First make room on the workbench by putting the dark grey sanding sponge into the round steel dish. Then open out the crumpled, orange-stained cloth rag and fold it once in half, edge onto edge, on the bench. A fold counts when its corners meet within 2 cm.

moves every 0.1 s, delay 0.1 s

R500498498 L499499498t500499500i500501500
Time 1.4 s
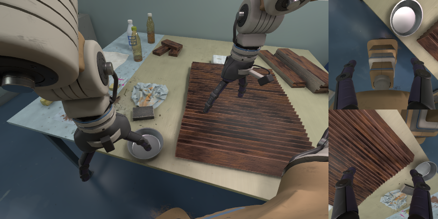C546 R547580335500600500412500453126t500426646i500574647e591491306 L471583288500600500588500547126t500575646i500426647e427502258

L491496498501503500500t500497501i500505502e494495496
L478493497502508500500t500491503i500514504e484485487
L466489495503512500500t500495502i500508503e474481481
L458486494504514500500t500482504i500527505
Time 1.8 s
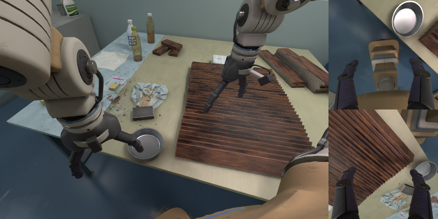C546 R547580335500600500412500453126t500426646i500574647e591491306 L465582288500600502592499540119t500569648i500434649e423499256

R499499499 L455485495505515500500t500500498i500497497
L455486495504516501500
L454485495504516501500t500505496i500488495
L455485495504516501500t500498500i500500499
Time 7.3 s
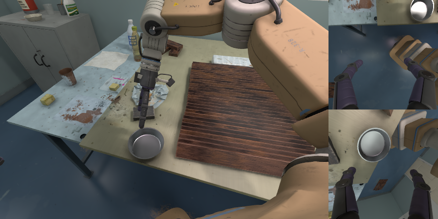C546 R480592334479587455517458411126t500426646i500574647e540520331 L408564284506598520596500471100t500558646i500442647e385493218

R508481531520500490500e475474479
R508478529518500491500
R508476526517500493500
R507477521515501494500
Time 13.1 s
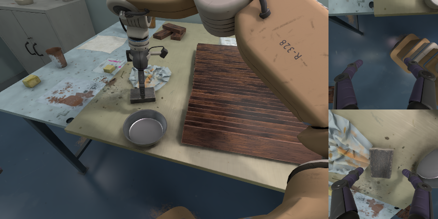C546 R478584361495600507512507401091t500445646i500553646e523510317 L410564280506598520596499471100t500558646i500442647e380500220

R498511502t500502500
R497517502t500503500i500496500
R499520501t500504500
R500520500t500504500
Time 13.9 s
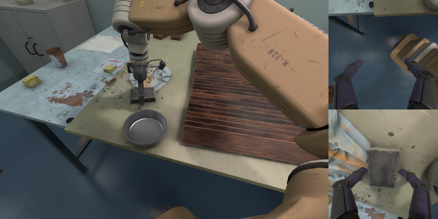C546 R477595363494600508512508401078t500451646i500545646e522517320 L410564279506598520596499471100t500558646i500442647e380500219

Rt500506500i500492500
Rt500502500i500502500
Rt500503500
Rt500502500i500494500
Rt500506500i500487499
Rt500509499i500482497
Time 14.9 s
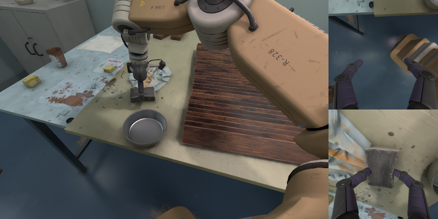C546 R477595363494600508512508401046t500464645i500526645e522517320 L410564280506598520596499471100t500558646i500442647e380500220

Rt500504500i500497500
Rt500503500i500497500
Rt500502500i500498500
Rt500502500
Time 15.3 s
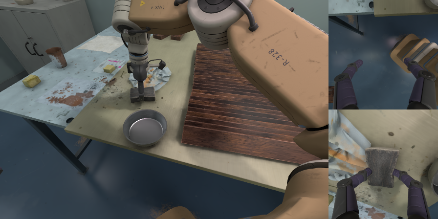C546 R477595363494600508512508401046t500465646i500527646e522517320 L410564280506598520596499471100t500558646i500442647e380500220

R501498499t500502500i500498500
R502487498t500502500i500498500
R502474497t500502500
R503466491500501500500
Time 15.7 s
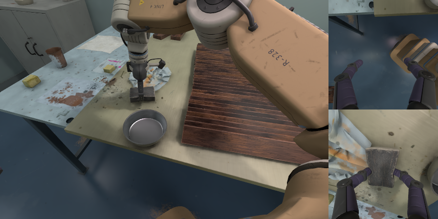C546 R476592363494600508512508401049t500463646i500529647e522516319 L410564279506598520596499471100t500558646i500442647e380500219

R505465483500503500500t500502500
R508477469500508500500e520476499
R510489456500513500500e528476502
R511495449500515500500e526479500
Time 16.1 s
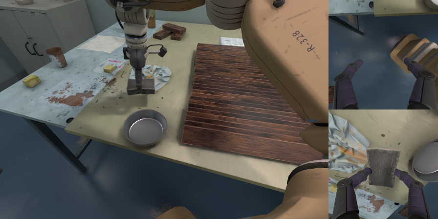C546 R477580358494599508508509401051t500463646i500530647e527506317 L411564279506598520596499471100t500558646i500442647e380501220

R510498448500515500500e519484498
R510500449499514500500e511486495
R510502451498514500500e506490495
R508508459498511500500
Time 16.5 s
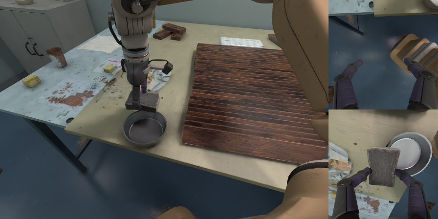C546 R481579334496599511484511402051t500463646i500530647e537497316 L410564280507598520596499471100t500558646i500442647e380501220

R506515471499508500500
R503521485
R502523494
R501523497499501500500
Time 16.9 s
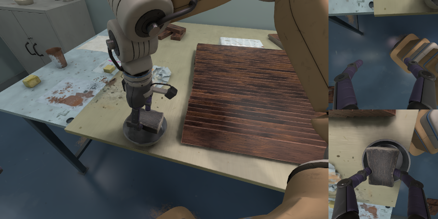C546 R483585322497599511472510405051t500463646i500530647e537498317 L410564280506598520596499471100t500558646i500442647e380501220

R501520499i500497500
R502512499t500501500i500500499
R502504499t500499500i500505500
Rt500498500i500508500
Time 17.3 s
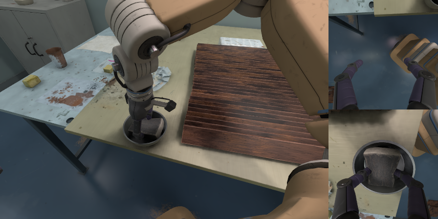C546 R483593321497599511471509405052t500462646i500531647e535503319 L410564280506598520596499471100t500558646i500442647e380501220

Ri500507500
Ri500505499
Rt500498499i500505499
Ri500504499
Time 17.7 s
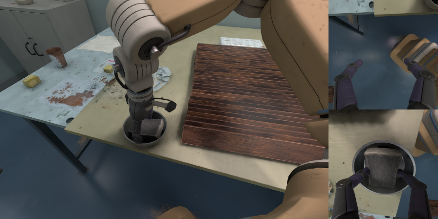C546 R483594321497599511471509405063t500460646i500539647e535503320 L410564280506598520596499471100t500558646i500442647e380501220

Rt500496500i500506500
Rt500496500i500505500
Rt500498500
hold
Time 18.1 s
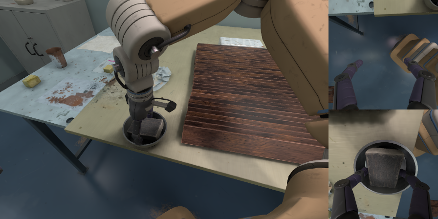C546 R483594321497599511471509405072t500456646i500545646e536503320 L410564280506598520596499471100t500558646i500442647e380501220

Rt500501500i500501500
Ri500500501
Ri500499500
hold
Ri500498500
R500498500
R500498501
Ri500499500
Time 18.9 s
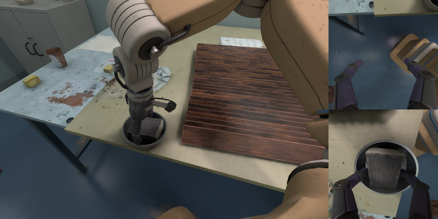C546 R483594321497599510471509405072t500456646i500545647e535503320 L410564280506598520596499471100t500558646i500442647e380501220

hold
hold
R501486499
R501474500t500501500i500498500
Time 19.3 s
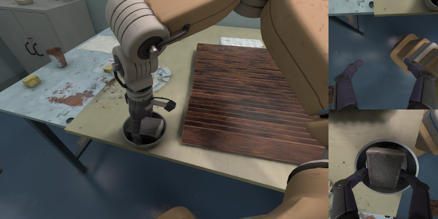C546 R483594321497599511471509405072t500456646i500544647e535503320 L410564280506598520596499471100t500558646i500442647e380501220

R502471503i500499500
R502473507
R503482512500502500500t500508500i500489499
R503490516500505501500t500505500i500495500
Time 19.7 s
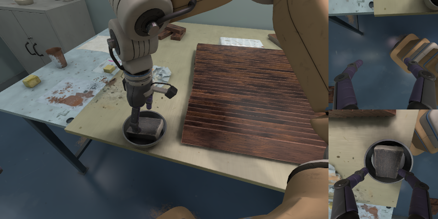C546 R483582323497599511471509405070t500456646i500543647e538498317 L410564280506598520596499471100t500558646i500442647e380501220

R504497519500505502500t500503500
R505499522500505502500t500511499i500485498
R505500523500505502500t500503500i500498500e504503503
R505501522500505502500t500509499i500487498
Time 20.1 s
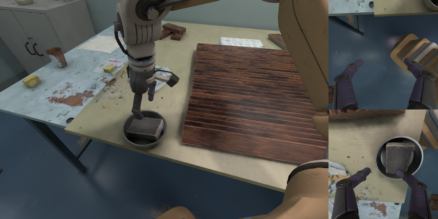C546 R485580330496599510465508407059t500462646i500538646e541498318 L410564280506598520596499471100t500558646i500442647e380501220

R505500522500505502500t500499501i500503501
R505500523500505502500i500501501
R504501523500505502500t500500501i500502501
R504501523500505502500t500504500i500497500
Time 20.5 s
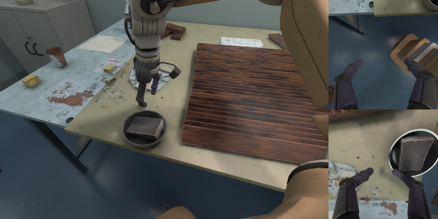C546 R487581342494599510457506410046t500468646i500530646e543499320 L410564280506598520596500471100t500558646i500442647e380500220

R505500523501505502500t500509498i500487497
R505500523501505502500t500505500i500496500
R505500523500505502500t500506499i500493499
R504500522500505501500t500514496i500482494
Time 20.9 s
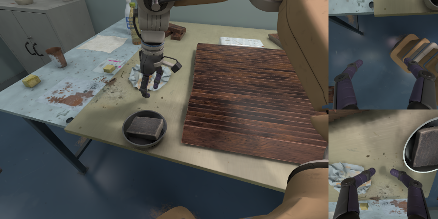C546 R488581352492599510450505414032t500474645i500523645e543502321 L410564280506598520596500471100t500558646i500442647e380500220

R504500522500505502500t500504499i500495499
R504501522501505502500t500511497i500483495
R505501522501505502500t500498502i500503503
R504500522500505502500t500507498i500490497
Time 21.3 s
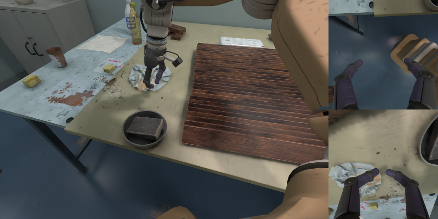C546 R490582363490599510443503418013t500483643i500513643e541505323 L410564279506598520596500471100t500558646i500442647e380500219

R504500522500505502500t500498502i500503503
R504500522501505502500t500508498i500489496
R505500522501505501500t500497502i500504503
R504500520500505501500t500508497i500488495
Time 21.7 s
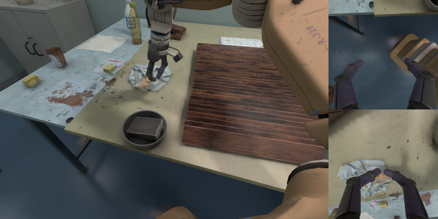C546 R491583373488599511437501422005t500487644i500508643e538509323 L410564279506598520596500471100t500558646i500442647e380500219

R502500511t500495503i500508504
R501499503501501501500t500497502i500508503
Ri500510504
hold
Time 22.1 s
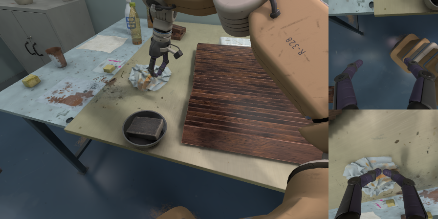C546 R492583379487599511434500425006t500486645i500509645e533512323 L411564279506598520596500471100t500558646i500442647e380500219

hold
hold
R502499497
hold
R501499497
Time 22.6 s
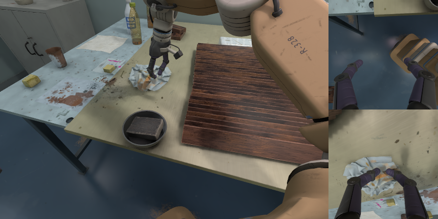C546 R492583379487599511434500425012t500485646i500514646e534512323 L410564279506598520596499471100t500558646i500442647e380500219

hold
hold
hold
R502506498500499500500
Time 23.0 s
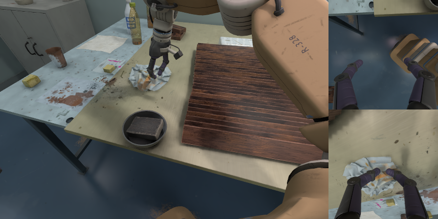C546 R492583379487599511434500425012t500485646i500514646e534512323 L410564279506598520596499471100t500558646i500442647e380500219

R502513498500498500500
R501516498500497500500
R501516498500497500500
R501516498500497500500
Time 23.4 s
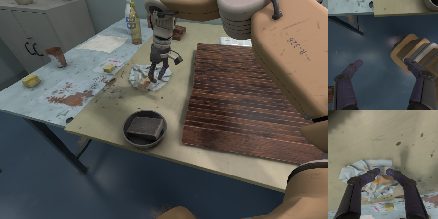C546 R492589379487599511436500423012t500485646i500514646e535514325 L410564279506598520596499471100t500558646i500442647e380500219

R501514498501497501500
R501507498
R502501498500499500500
R501499498
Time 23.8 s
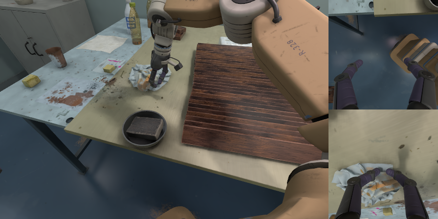C546 R492594378486598511439500421012t500485646i500514646e537517327 L410563279506598520596500471100t500558646i500442647e380500219

hold
hold
R501501499
R501503499
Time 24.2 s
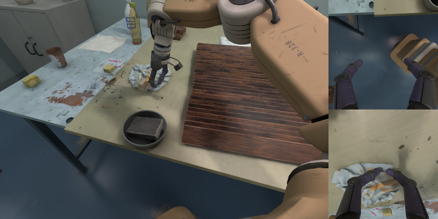C546 R492594378487599511439500421012t500485646i500514646e537517327 L410564279506598520596499471100t500558646i500442647e380500219

R501503498
R501503498
R501503498
R501503499
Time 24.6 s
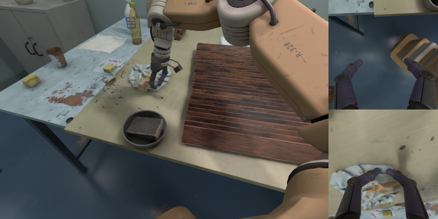C546 R492596378487599511439500421012t500485646i500514646e537518327 L410564279506598520596500471100t500558646i500442647e380500219

R501504499
R501499498
hold
Rt500500501
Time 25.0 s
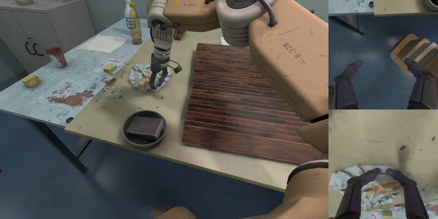C546 R492597379487599511439500421012t500485646i500514646e537518327 L410564280506598520596499471100t500558646i500442647e380500220

hold
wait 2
R508500489499494499500
R514500480499488497500t500499500e516496504
R517500476498485496500
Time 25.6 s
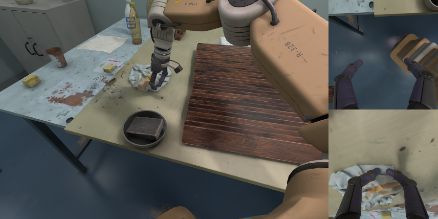C546 R493597377487599510442501418012t500486646i500514646e539517327 L410564279506598520596499471100t500558646i500442647e381500219

R517500475498484495500
R517500475498484495500
R517500475497484495500
R518500475497484495500i500501501
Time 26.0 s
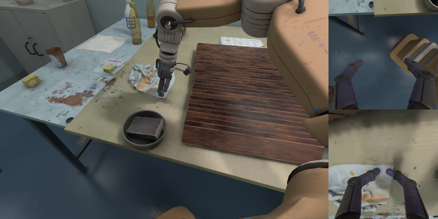C546 R500597367492599506462502407012t500485646i500514646e547514328 L410563279506598520596499471100t500558646i500442647e380500219

R517500476498485496500
R516500477498485496500
R515498478497486496500i500502501
R509487486498492497500
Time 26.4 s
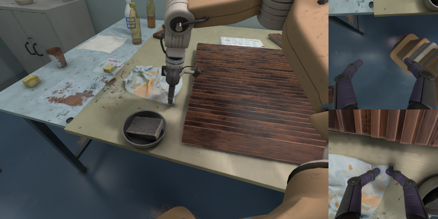C546 R507597356497600502486502401012t500485646i500513646e554510328 L410563280506598520596499471100t500558646i500442647e380500220

R502474496
R496468502500503501500
R490468506501509503500t500499500i500501500
R484477510503518505500
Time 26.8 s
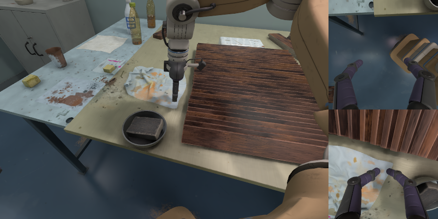C546 R508588354499600501491500400014t500485646i500515647e555505325 L410563280506598520596499471100t500558646i500442647e380500220

R479487513504526507500t500498500i500502500
R475492516505529509500
R474494517506529510500t500498500i500502500
R474494517506530510500
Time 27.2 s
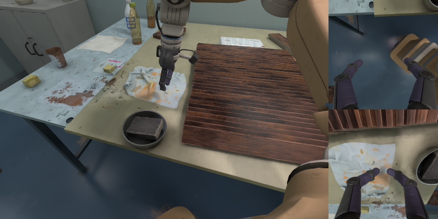C546 R499581360491599508458503410017t500483646i500517647e551505325 L410563280506598520596500471100t500558646i500442647e380500220

R475493517506529509500t500498500i500502500
R477494515505527508500e481504498
R481495511504522507500e483502497
R489497506503512505500
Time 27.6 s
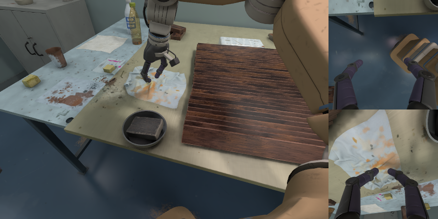C546 R488579368484596522423502437021t500481646i500518647e545507325 L410563279506598520596500471100t500558646i500442647e380500219

R497498502502504502500
R501499499
hold
R499499499
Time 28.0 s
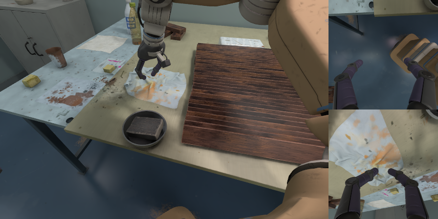C546 R484578370483595526416500446022t500480646i500519647e543507324 L410564279506598520596500471100t500558646i500442647e380500219

R488502501501500501500
R474505502503500502500
R462506503505499503500
R455507504506499504500
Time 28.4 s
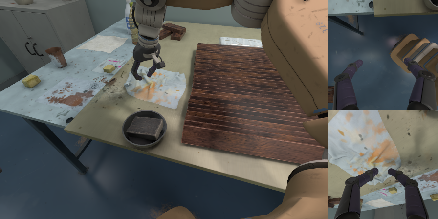C546 R479580371482594528416500446022t500480646i500519647e538509324 L410564279506598520596500471100t500558646i500442647e380500219

R459506504506500504500
R468505503505500503500
R483502501
hold
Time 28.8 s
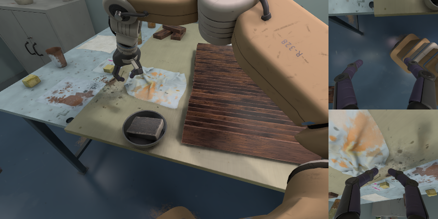C546 R461583373478591534416500445022t500480646i500519647e523515319 L411564279506598520596500471100t500558646i500442647e381500220

hold
hold
hold
hold
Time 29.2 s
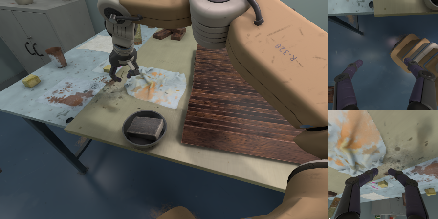C546 R460583374477591535417500445022t500480646i500519647e521515318 L410564279506598520596499471100t500558646i500442647e380500219

R502499500
hold
hold
hold
R501505505500507501500
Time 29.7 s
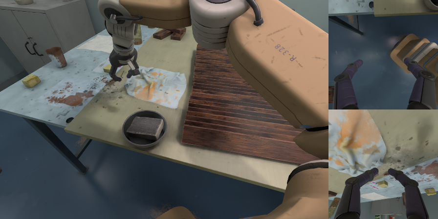C546 R460583374477591535417500445022t500480646i500519647e521516318 L410564279506598520596499471100t500558646i500442647e380500219

R499511511500514501500
R498515511500515500500
R497514509501514500500
R497511506e479526486
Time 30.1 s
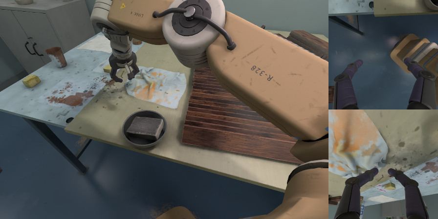C546 R459589379484591538408499461022t500480646i500519647e512523314 L411564279506598520596499471100t500558646i500442647e381500219

R498511503e495513497
R501513502e500510501
R502512501
R502507500
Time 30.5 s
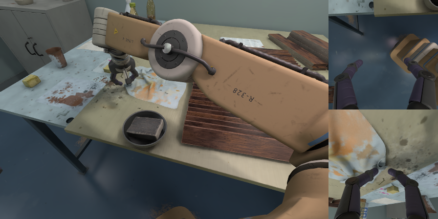C546 R457594381485591539406500465022t500480646i500519647e507530311 L411564279506598520596500471100t500558646i500442647e381500220

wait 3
R503499498
hold
Rt500506500i500494500
hold
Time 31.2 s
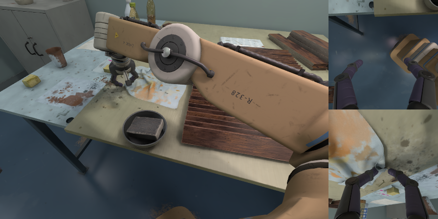C546 R457596381485591540406500465022t500480646i500519647e507532311 L411564279506598520596499471100t500558646i500442647e381500219

Ri500494500
Rt500506500i500493500
Rt500505500i500494500
Rt500506500i500493499
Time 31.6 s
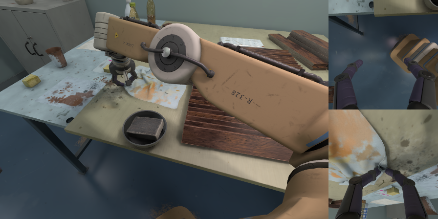C546 R457596381485591540406500465006t500488646i500511647e507532311 L411564279506598520596499471100t500558646i500442647e381500220

Rt500506500i500493499
Rt500506500i500494500
Rt500506499i500493499
Rt500504498i500495498
Rt500517491i500476487
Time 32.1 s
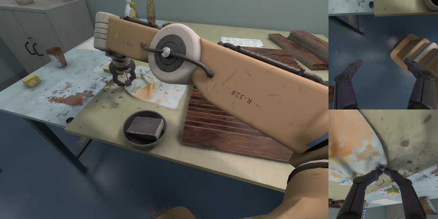C546 R457595381485591540406500465000t500493647i500507647e507532311 L411564279506598520596499471100t500558646i500442647e381500220

Rt500529482i500460472
Rt500537474i500451459
hold
Ri500452460
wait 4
R504498497
hold
hold
hold
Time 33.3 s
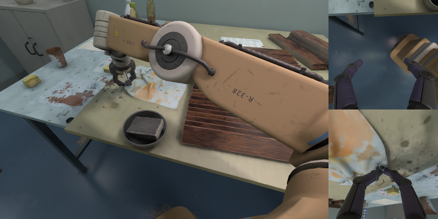C546 R457595381485591540406500465000t500493647i500507647e507531311 L411564279506598520596499471100t500558646i500442647e381500219

R501491492500501500500
R499484486500500500500
R498482480499495501500
R498483477498490503500
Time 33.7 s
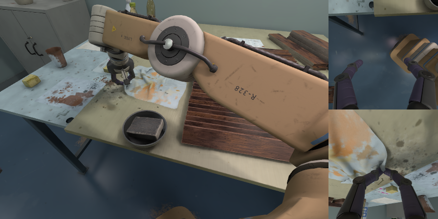C546 R456592378485591540406500465000t500493647i500507647e507528310 L411564279506598520596499471100t500558646i500442647e381500219

R498482476498487503500
R498485478498487503500
R499492486498492502500
hold
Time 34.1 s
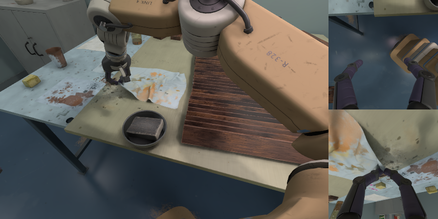C546 R454585369475590535414496450000t500493647i500507647e518518317 L411564279506598520596499471100t500558646i500442647e380500219

R501499498
hold
hold
hold
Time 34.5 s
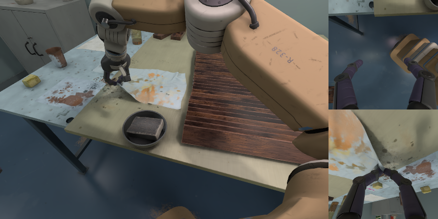C546 R453585368474591533415495448000t500493647i500507647e519517318 L410564279506598520596499471100t500558646i500442647e381500220

hold
hold
R501499499
hold
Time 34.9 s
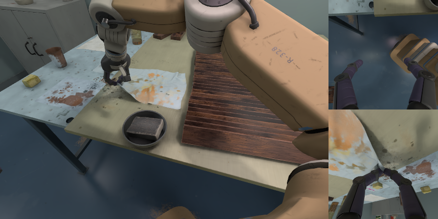C546 R453585368474591533415494448000t500493647i500507647e519517318 L411564279506598520596499471100t500558646i500442647e381500220

R502499499
hold
hold
hold
